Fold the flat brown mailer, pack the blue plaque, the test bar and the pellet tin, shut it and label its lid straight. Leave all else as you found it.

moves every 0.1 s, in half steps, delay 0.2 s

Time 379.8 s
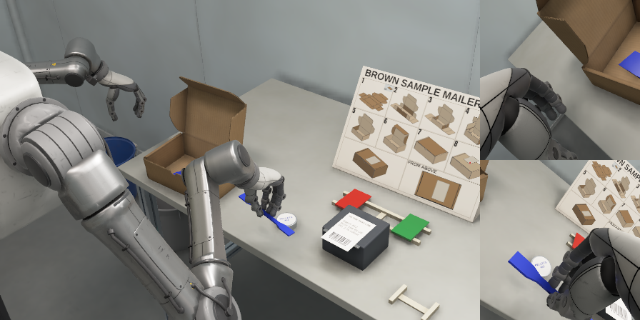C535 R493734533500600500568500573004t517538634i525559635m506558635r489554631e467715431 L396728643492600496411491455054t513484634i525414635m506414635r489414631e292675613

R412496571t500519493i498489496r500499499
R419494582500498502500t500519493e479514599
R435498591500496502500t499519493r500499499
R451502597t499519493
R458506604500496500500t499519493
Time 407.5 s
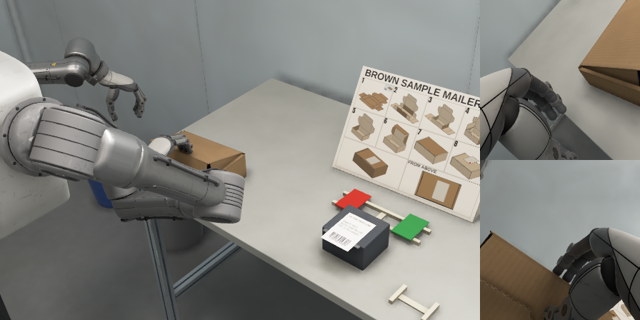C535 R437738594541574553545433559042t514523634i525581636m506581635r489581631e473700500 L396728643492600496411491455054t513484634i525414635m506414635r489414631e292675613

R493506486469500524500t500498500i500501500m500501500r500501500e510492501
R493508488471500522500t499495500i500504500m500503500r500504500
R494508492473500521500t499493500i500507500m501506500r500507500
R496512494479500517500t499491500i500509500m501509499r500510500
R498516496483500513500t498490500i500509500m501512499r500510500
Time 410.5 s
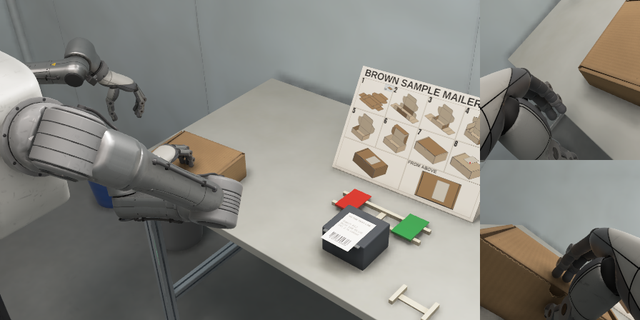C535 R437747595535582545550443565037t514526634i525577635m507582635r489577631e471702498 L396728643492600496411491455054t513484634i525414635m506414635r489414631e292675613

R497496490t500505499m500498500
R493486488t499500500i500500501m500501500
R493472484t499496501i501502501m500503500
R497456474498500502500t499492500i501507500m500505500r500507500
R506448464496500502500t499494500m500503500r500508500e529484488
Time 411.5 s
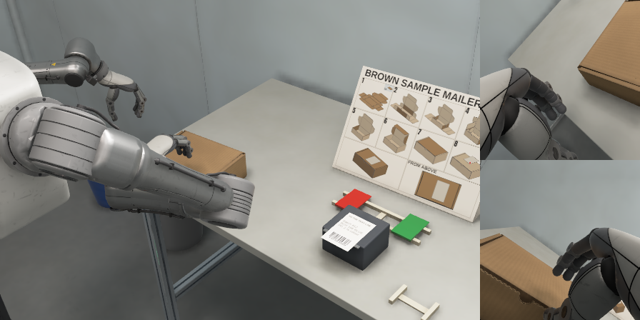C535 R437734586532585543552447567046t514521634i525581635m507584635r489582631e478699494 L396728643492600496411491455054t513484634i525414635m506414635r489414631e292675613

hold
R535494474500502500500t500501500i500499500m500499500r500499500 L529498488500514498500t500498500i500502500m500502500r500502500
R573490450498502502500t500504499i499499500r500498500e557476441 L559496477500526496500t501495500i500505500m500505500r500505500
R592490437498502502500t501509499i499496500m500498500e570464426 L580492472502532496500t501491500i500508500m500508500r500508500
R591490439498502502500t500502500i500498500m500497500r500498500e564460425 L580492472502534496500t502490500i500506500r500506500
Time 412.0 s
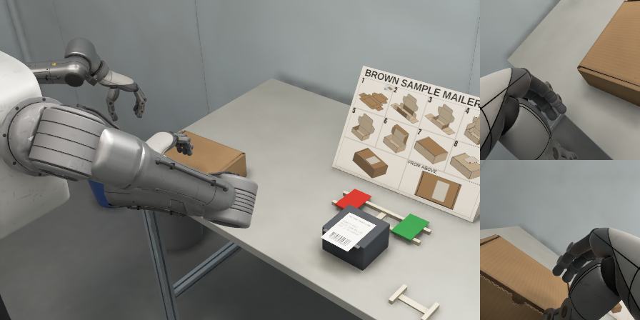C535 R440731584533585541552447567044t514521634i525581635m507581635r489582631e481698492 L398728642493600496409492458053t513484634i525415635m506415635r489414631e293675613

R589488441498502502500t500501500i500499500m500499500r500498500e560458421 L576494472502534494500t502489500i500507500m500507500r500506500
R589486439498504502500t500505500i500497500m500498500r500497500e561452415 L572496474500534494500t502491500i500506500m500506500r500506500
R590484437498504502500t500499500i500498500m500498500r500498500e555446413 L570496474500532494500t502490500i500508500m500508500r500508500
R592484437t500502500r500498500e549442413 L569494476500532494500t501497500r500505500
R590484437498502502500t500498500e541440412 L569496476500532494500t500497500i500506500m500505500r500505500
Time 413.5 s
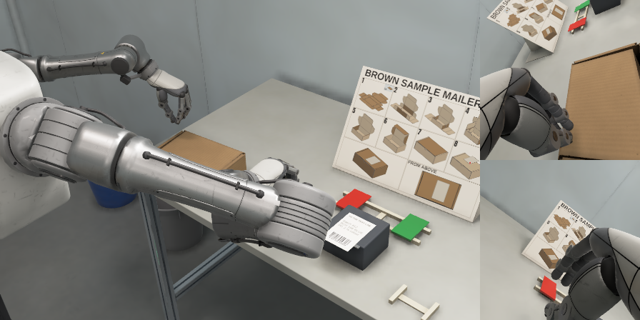C535 R507725533530589534559455567032t515526634i525575636m506575635r489576631e509655426 L435727631500600500401500513000t517457634i525444635m506444635r489442632e324677621

R574498422498502502500e485440449 Lt503472486i496517492m499509495
R574498426498502502500e482450455 Lt503470485i496518491m499509495
R568500430498502502500e482460461 Lt503471486i497519491
R543498454 Lt503472486
R517498481498502500500 Lt503473486
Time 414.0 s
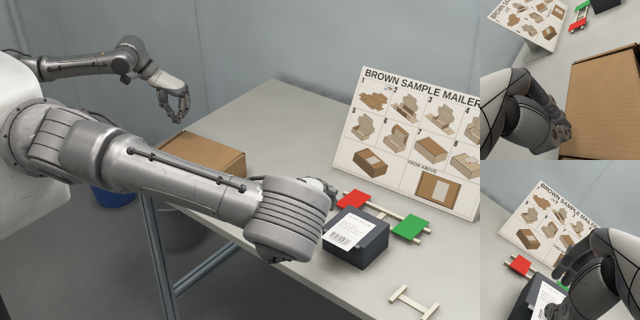C535 R526725513529590532561457567032t515526634i525575635m506575635r489576631e504640409 L435727631500600499401500513000t518452633i521443636m505449633r489444632e324677621

R500498498 Lt503475487
Lt502476487
Lt502476487
Lt502476487i493518491
R496498500 L496498500t502476487
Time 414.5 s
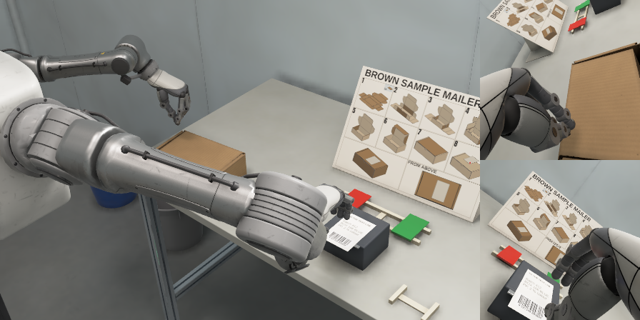C535 R532726507529591531562458567032t515526634i525575635m506575635r489576631e503637406 L435727631500600500401500513000t519448632i528444636m505452632r489444632e324677621

R496498502 Lt502476487i494520491
L496498502t502476487
Lt502476487i497523490
Lt502476487i496522490
Lt502476487
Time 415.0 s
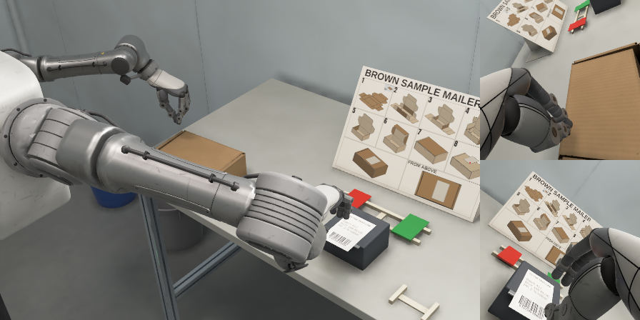C535 R532726508529591531562458566032t515526634i525575635m506575635r489576631e503637406 L435727631500600500401500513000t519448632i525441637m505452632r489444632e324677621

R496506496506500494500 Lt502476487
R493522490517500485500 Lt502476487
R487538485523500477500 Lt502476487
R485544483527500475500 Lt502476487
R485544485527500475500 Lt502476487
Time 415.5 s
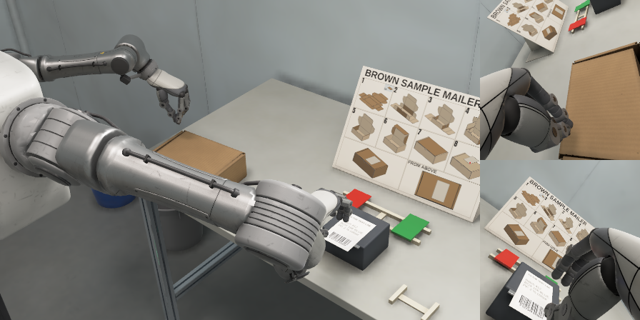C535 R531729506537585539558447562032t515526634i525575635m506575635r489576631e502643406 L434727631500600500401500513000t519448632i525442637m505452631r489444632e324677622

R485544487527500475500e491578514 Lt502476487
R485546489527500473500e489582519 Lt502476487
R490548491527500473500e485588523 Lt502476487
R504542504521500481500e488576529 Lt502476487
R527528527511500491500e500550538 Lt502476487
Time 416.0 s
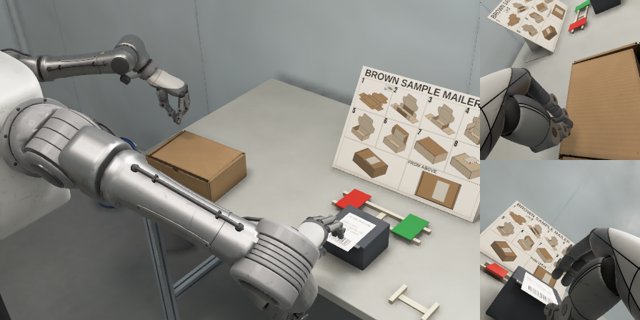C535 R529740504553563557543422546032t515526634i525575635m506575635r489576631e499664408 L435727631500600500401500513000t519448632i525442637m505452631r489444632e324677621

R536512538 Lt502476487
R527504527 Lt502476487
R511498515 Lt502476487
R505496510 L496498498t502476487
R504496508 Lt502476487
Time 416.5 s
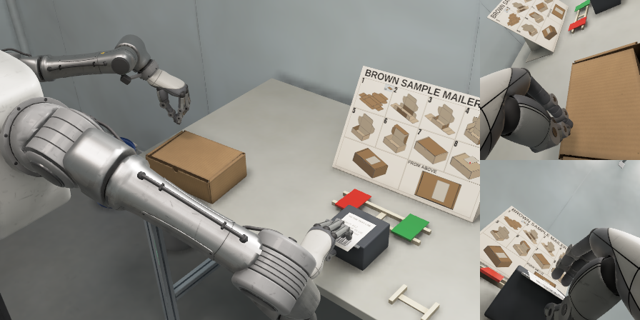C535 R535745510556557560539418542032t515526634i525575635m506575635r489576631e499671415 L435727631500600499401500513000t519448632i525442637m505452631r489444632e324677621

Lt502476487
Lt502476487
Rm500499500r500498500 Lt502476487
Rt501504500i500497500m500496500r500495500 Lt502476487
Rm500496500r500495500 Lt502476487
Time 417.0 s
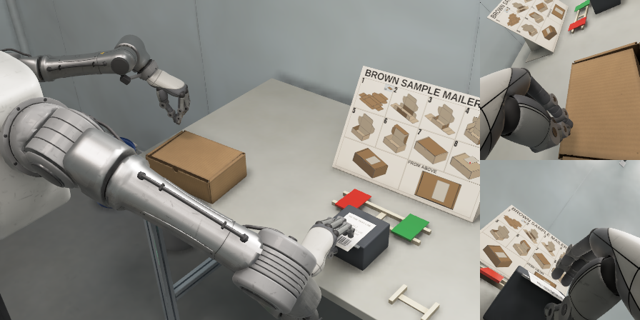C535 R536744511556558560540418542032t515526634i525575635m506574635r489575631e499671415 L435727631500600500401500513000t519448632i525442637m505452631r489444632e324677621

Ri500497500m500496500r500495500 Lt502476487
Rt500503500i500497500m500496500r500495500 Lt502476487
Ri500497500m500496500r500495500 Lt502476487
Rt500503500i500496500m500496500r500495500 Lt502476487
Rt500503500i500496500m500496500r500495500 Lt502476487
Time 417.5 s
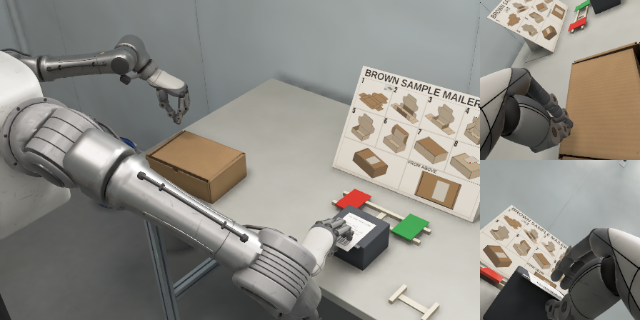C535 R536744511556558560540418542022t515531634i525571635m506568635r489568631e499671415 L434727631500600500401500513000t519448632i525442637m505452631r489444632e324677621

Rt500503500i500496500m500495500r500495500 Lt502476487
Rt500503500i500496500m500495500r500495500 Lt502476487
Rt500503500i500496500m500495500r500495500 Lt502476487
Rt500503500i500496500m500495500r500495500 Lt502476487
Rt501503500i500496500m500495500 Lt502476487
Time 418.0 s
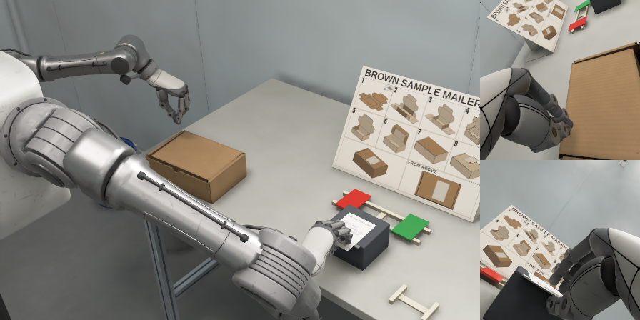C535 R536744511556558560539418542010t516536634i525564635m506560635r489559632e499671415 L434727631500600500401500513000t519448632i525442637m505452631r489444632e324677621

Rt501503500i500496500m500496500 Lt502476487
Rt501504500i500496500m500499500 Lt502476487
Rt500499500i500496500 Lt502476487
Rt500501500i500499500m500498499r500499500 Lt502476487
Rt501512496i499495497m500495497r500496500 Lt502476487
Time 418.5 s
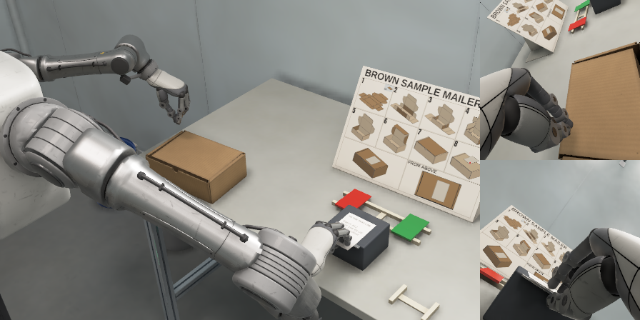C535 R536744511556558560539418542003t517539634i525558635m506557636r489556631e499671415 L434727631500600500401500513000t519448632i525442637m505452631r489444632e324677621

Rt503525490i498489494m499492496 Lt502476487
R496492500t504531486i497486493m499489495r500495498 Lt502476487
R496484500t503528487m499488494r500492496 Lt502476487
R492470498t502527488 Lt502476487
R490452493t502526488i497486494 Lt502476487
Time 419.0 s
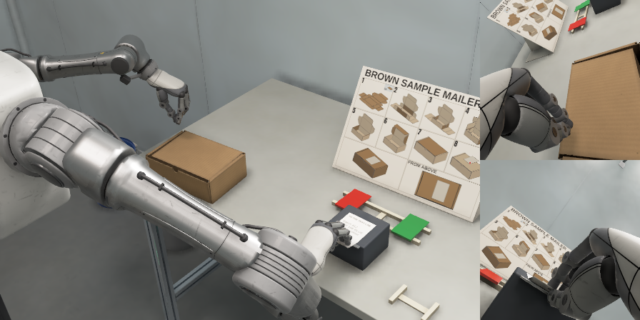C535 R536743511556557560539418542000t517543633i524555634m506556635r489555632e499670415 L434727631500600500401500513000t519448632i525442637m505452631r489444632e324677621

R488432491t502525488r500497499 Lt502476487
R490416491t501524489i498484493 Lt502476487
R488408493t501524489e507436476 Lt502476487
R488412493t501524489e507434480 Lt502476487
R490442495t501524489i496485493r500499500 Lt502476487
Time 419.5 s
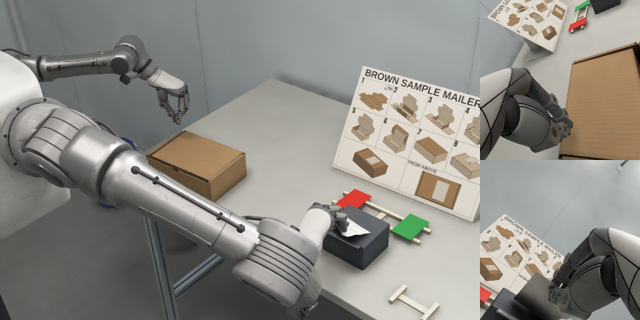C535 R534728510556558559540419542000t518545632i524556635m506554635r489548629e500661410 L434727631500600500401500513000t519448632i525442637m505452631r489444632e323677621

Rt501524489i496486493 Lt502476487
Rt501524489i498485492 Lt502476487
Rt500523489i500483492 Lt502476487
Rt500523489i498484492 Lt502476487
Rt500523489i497485493 Lt502476487
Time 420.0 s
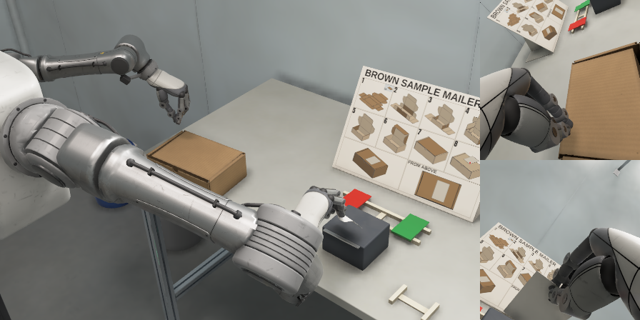C535 R533718509556558560540418542000t518545632i524556634m506554635r489547629e501651406 L434727631500600500401500513000t519448632i525442637m505452631r489444632e324677621

R481494517t500524489i496486493m500489494 Lt502476487
R451488549t500523489 Lt502476487
R430484576500498500500t500523489 Lt502476487
R425482586500496498500t499523489m497489494e509552547 Lt502476487
R429482584t499523489e511552555 Lt502476487
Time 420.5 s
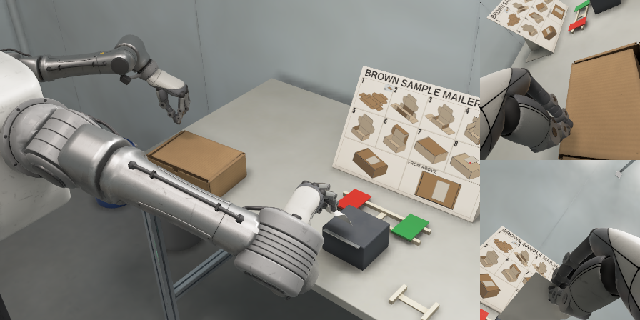C535 R527717516556558560540418542000t518545632i524556634m509555635r489547629e501654408 L434727631500600500401500513000t519448632i525442637m505452631r489444632e324677621

R429484584500496500500t499523489e507556558 Lt502476487
R427486582t499523489e505558562 Lt502476487
R427486582500496500500t499523489i498485492e502558570 Lt502476487
R425486584t499523489e498562578 Lt502476487
R425486584502496500500t499523489e494562582 Lt502476487
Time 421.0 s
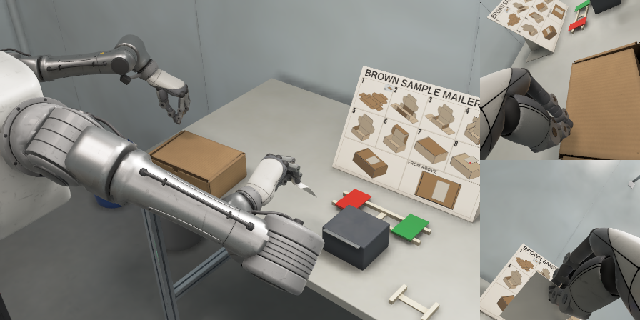C535 R509714538554558561538418544000t518545632i523556634m506555635r489547629e503668421 L434727631500600500401500513000t519448632i525442637m505452631r489444632e324677622

R423486584t498522489i499483492e489560586 Lt502476487
R426488580500496500500t498522490e485556587 Lt502476487
R426492580t498522490i498484493e481552591 Lt502476487
R426498580500496500500t498523490i496487494e473552597 Lt502476487
R423500584t498523490e467548598 Lt502476487
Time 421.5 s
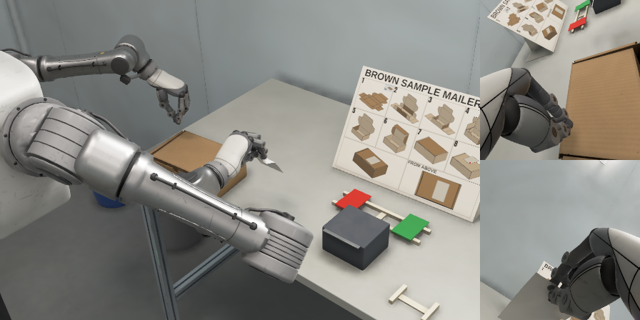C535 R490711560552558563537418545000t518544632i526555634m506555635r489547629e501683442 L434727631500600500401500513000t519448632i525442637m505452631r489444632e324677621

R425500582500496500500t498523489i499485492e463542598 Lt502476487
R425500582t497523490e459536598 Lt502476487
R425504582t497523490i496487494e455532598 Lt502476487
R425506584500496500500t497524489i494493496m499487492e447528597 Lt502476487
R423508586t498524489i495491496e443524595 Lt502476487
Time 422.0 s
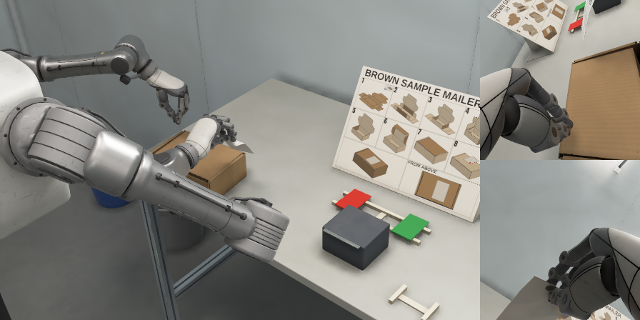C535 R471712582551558564536418545000t518544633i529553633m507556636r489547629e492695467 L434727631500600500401500513000t519448632i525442637m505452631r489444632e323677621

R425508584t497523489i497486493m498489493e439520591 Lt502476487
R425510582t497523490i497485493m497490494e433516589 Lt502476487
R443510563t497522490e446508567 Lt502476487
R470504530t497523490i497484493m502490495 Lt502476487
Rt497523490 Lt502476487
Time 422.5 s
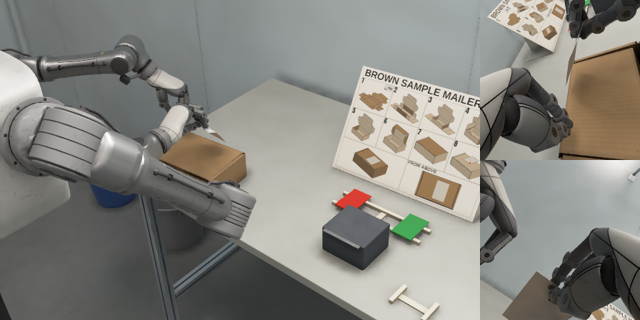C535 R452714604551558564535418546000t518544633i525556634m504554634r489547629e477702491 L434727631500600499401500513000t519448632i525442637m505452631r489444632e323677622

R502498494t496523490 Lt502476487
Rt496524489i498483492 Lt502476487
Rt496524489 Lt502476487
Rt496524489i497485493m498489494 Lt502476487
R502498496t496525489i495491496m498487493 Lt502476487
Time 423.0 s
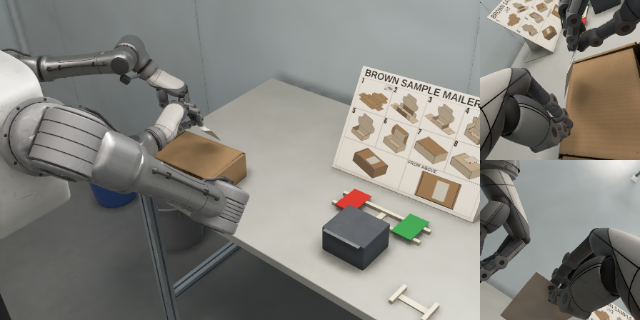C535 R450715607550558564535418546000t518544633i526554634m508555635r489547629e473702496 L434727631500600499401500513000t519448632i525442637m505452631r489444632e324677621

Rt496525489 Lt502476487
Rt496524489i496487493 Lt502476487
Rt496524489 Lt502476487
Rt496524489i497485493 Lt502476487
R500502498t496524489i499484492m497489494 Lt502476487
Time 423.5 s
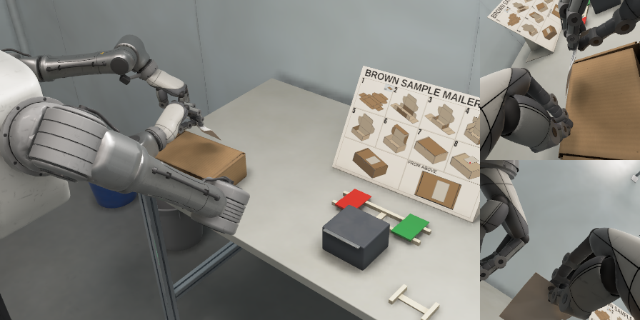C535 R451715606550558564535418546000t518544633i522555634m509554635r489547629e473702495 L434727631500600499401500513000t519448632i525442637m505452631r489444632e323677621

R500524494502502500500t496524489 Lt502476487
R500544492502504500500t496524489 Lt502476487
R500540494500504500500t496526488i501485492 Lt502476487
R500524498t496526488 Lt502476487
R500516498t496526488 Lt502476487
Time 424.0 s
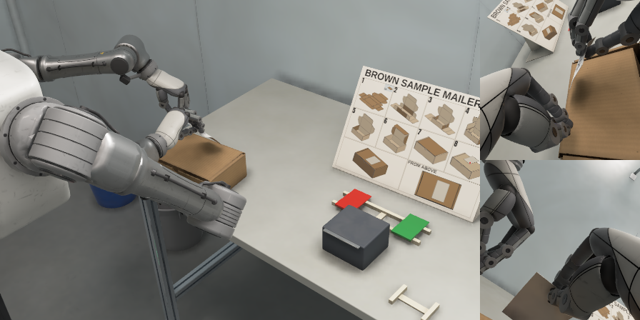C535 R451722606552557564536418545000t517543633i520554634m508553635r489547629e470705494 L434727631500600499401500513000t519448632i525442637m505452631r489444632e323677621

R500514496t496526489i500486493e498500504 Lt502476487
R498516494t495526488m497489493e498500502 Lt502476487
R495518490t495526488e496504500 Lt502476487
R493520486t495526488i501485492 Lt502476487
R491520485t495526488 Lt502476487
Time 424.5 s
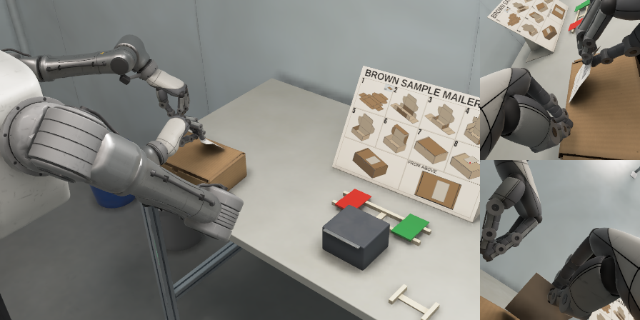C535 R450726606552557564536418545000t517543633i520554634m508553635r489547629e470705494 L434727631500600499401500513000t519448632i525442637m505452631r489444632e323677621

R491518483t495526488i500486493 Lt502476487
R489518481t494525488i499489494m497488493 Lt502476487
R489518481t494525488 Lt502476487
R489518485t494525488i499487494m498489493 L504500492t502476487
R489520487t494524489i497489496m502490495 L534506472t502476487
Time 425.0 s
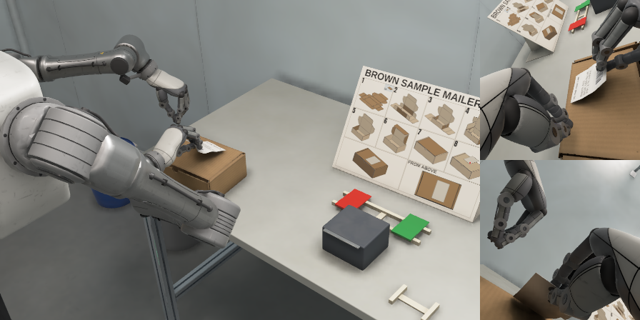C535 R448731602552558563536418545000t518544633i524555634m505553635r489547629e468708492 L434727631500600499401500513000t519448632i525442637m505452631r489444632e323677622

R491522487t494524489i497491496m503491495 L563516447t502476487
R493524486t493524489m502490494 L582522432502502500500t502476487
R495520488t493524489i497488494m499489493 L582528428t502476487
R494512492t493523490 L570542434t502476487
Rt493523489m500489494 L551554447t502476487
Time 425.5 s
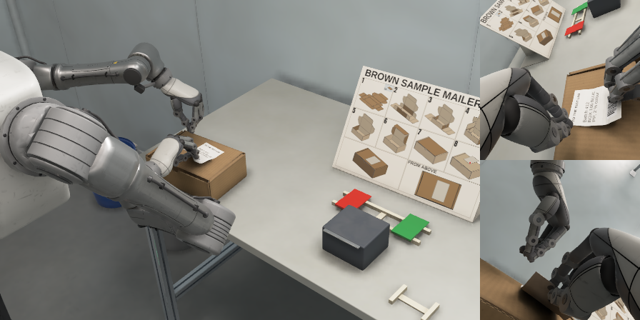C535 R445737599552558563536418545000t518544633i525556634m505554635r489547629e465711490 L447731621499600500401499514000t519448632i525442637m505452631r489445632e333682619

Rt493524489i498486493 L528546467t502476487
R500498498t492523489i498485493 L509530488t502476487
Rt492523489i498486494m503491495 L498520498t502476487
Rt492524489i497488495 L496516500t502476487
Rt492524489i497489495 L496510500t502476487
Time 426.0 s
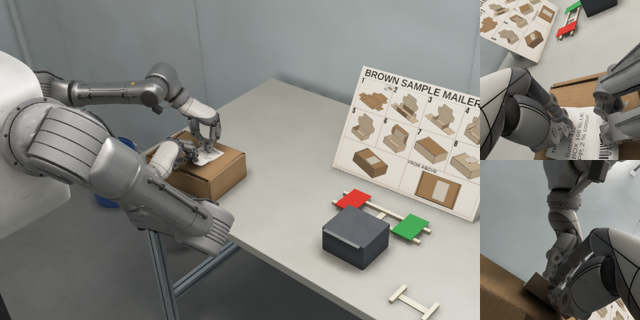C535 R445738599552557564536418545000t518544633i525555634m502553634r489547629e464711489 L456741613499600500401499514000t519448632i525442637m505452631r489444632e344690613

Rt496517493i497493497m502491495 Lt502476487
Rt497506498i499497499m501497499 L498510500t502476487
Rt500499500i501500500m499500500 Lt502476487
Ri501500500r500501500 Lt502476487
Rt500499500i501501500m499501500r500502500 Lt502476487
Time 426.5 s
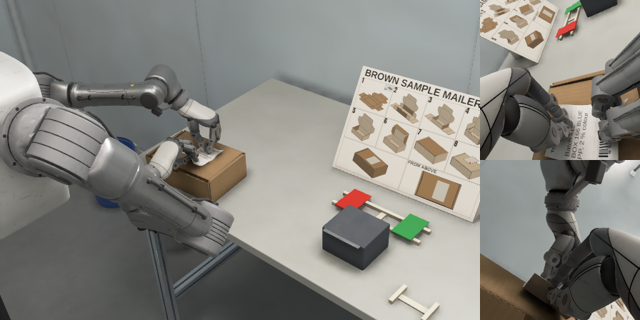C535 R445738599552557563536418545000t517543633i525556635m505554635r489547629e464711489 L456742613500600500401500514000t519449632i525442636m505452631r489444632e344691613

Ri500501500r500502500 Lt502476487
Rt500497500i500503500m499503500r500504500 Lt502476487
Rt499492500i500509500m499509500r500508501 Lt502476487
Rt498487501i500511500m501512500r500514502 Lt502476487
Rt498486501i499509500r500517502 Lt502476487
